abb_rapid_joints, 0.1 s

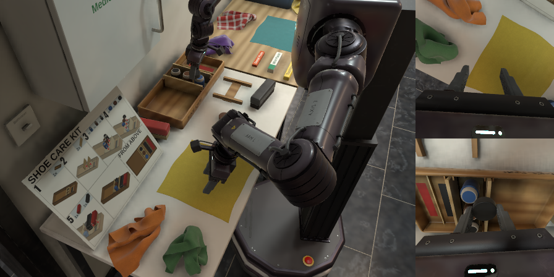R joints 81 55 -110 101 -57 -18 144, 468 -269 876, 17 -3 -99, 18 98 0, 43. L joints 76 75 -115 130 -45 -43 -45, 353 264 894, 34 4 -94, 10 -99 0, 59. Torso joints 821. Base. Camera 280 893 1781, 8 -67 -74, -99 -12 0
T_ROB_R: MoveAbsJ [80.6,55.0,-110.0,101.1,-57.4,-18.5,143.6], vmax, fine, tool0;
T_ROB_R: g_MoveTo 43.2;
T_ROB_L: MoveAbsJ [75.6,74.7,-115.2,130.0,-44.6,-42.9,-44.6], vmax, fine, tool0;
T_ROB_L: g_MoveTo 59.1;
Set_torso [821.4];
Set_base [0.0,0.0,0.0];

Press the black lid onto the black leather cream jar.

T_ROB_R: MoveAbsJ [80.4,53.6,-108.7,93.1,-57.2,-15.5,141.1], vmax, fine, tool0;
T_ROB_R: g_MoveTo 33.4;
Set_base [-0.2,0.0,0.0];
